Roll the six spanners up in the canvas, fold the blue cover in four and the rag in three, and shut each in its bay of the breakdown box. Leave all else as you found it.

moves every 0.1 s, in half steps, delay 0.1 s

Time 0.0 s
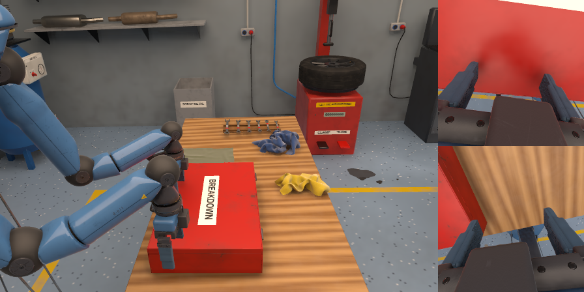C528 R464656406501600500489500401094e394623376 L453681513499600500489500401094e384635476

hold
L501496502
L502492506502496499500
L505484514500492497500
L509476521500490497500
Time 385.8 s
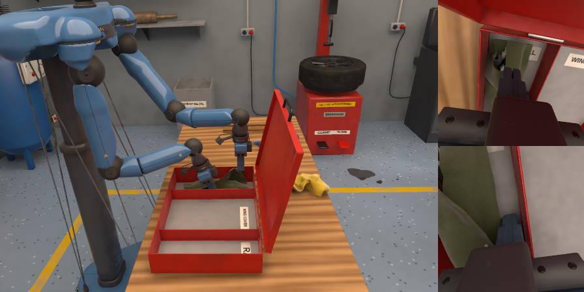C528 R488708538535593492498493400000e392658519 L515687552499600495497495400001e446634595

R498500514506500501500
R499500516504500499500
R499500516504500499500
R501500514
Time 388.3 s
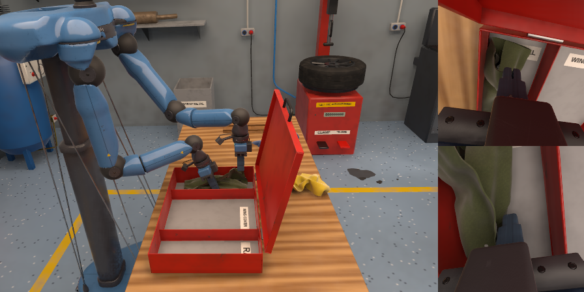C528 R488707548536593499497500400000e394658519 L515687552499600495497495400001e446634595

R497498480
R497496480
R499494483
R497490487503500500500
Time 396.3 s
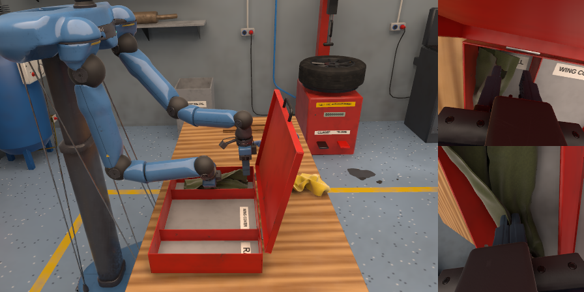C528 R486701552512573567498568426002e399657517 L520686545504600499497499400030e450628589

hold
hold
hold
hold
R498492501496502498500 L497490500500500500506
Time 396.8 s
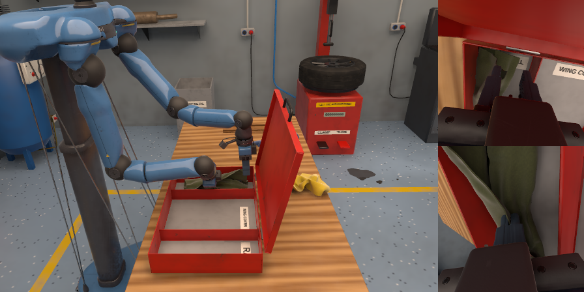C528 R486701552512573567498568426002e400657517 L520686545504600499497499400030e450628589

R498482504491504495500 L497482500
R499476508488504494500 L497480502
R500472510485504494500 L498478504
R501472512482506494500 L498478507
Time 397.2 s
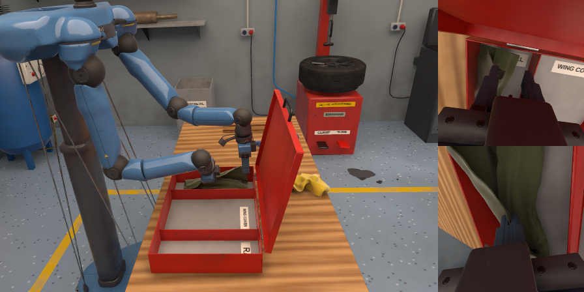C528 R486697553516578561499562421002e397657518 L520683546504600499497499400036e450628589

R501472512482506494500 L499480508
R501472512481504495500 L497484515497500500500
R500472510479504493500 L497486522496500501500
R499474508481504495500 L497490528494500502500
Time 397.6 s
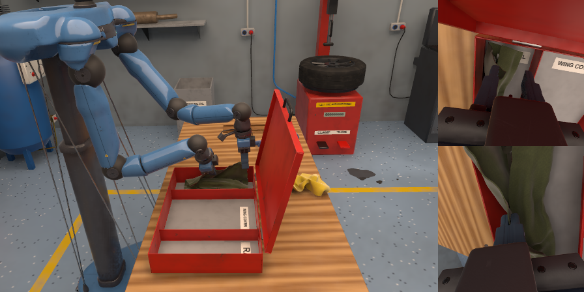C528 R486690556522585548498550413002e396658519 L519679548504600498497498400036e449630591

R501478507484502495500 L497492528493500501500
R502482506488502497500 L497494525494500499500
R501488504490502497500 L497496522496500501500
R501492502
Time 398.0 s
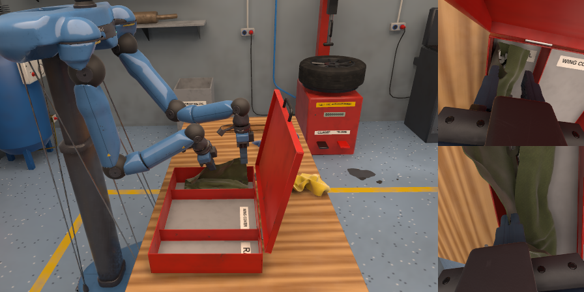C528 R486686557526589537498539408002e396658519 L518677554504600493497493400036e447634596

L500500503
hold
hold
hold
